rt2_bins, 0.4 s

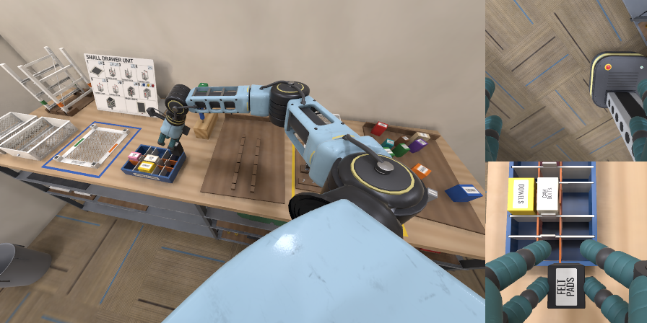R 634 -131 937, 38 29 -88, 60 -80 0, 23, tips 18 -20 131, 19 19 131, -19 21 131, -19 -21 131. L 378 426 1142, 0 0 -100, 0 -100 0, 112, tips 19 66 131, 19 -66 131, -19 -66 131, -19 66 131. Base. Head -41 53. Camera 110 -48 1400, 45 -40 -80, -66 -75 0

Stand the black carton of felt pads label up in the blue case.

0 136 150 109 127 128 127 203 128 128 128 128 128 128 128 128 128 128 128 128 128 128 128 128 128 128 0 128 128 128 128 128 128 128 128 128 128 128 128 128 128 128 128 128
